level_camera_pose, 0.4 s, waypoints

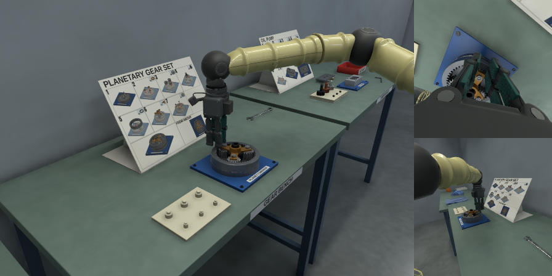R 30 451 907, 1 100 0, 41 0 91, 21. Base. Camera 530, 0 44 90, 100 0 0
R507613477501600500541500591021 B500500500

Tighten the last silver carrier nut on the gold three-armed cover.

R508613471501600499457501590021
